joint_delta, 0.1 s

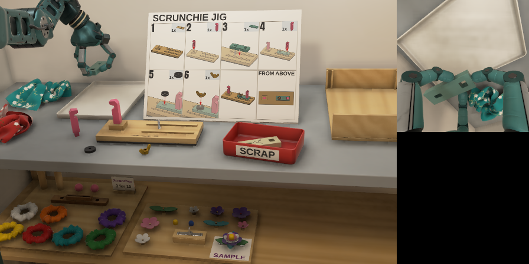R joints -16 67 34 -38 -87 -112, 689 104 82, 0 0 -100, -57 82 0, 38, tips 0 -27 136, 23 13 136, -24 14 136. Torso joints 578. Camera -575 -635 541, 86 28 -43, 28 -96 -6

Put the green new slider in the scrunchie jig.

R500500492500506505485t500503498i500499500m503495498 T524
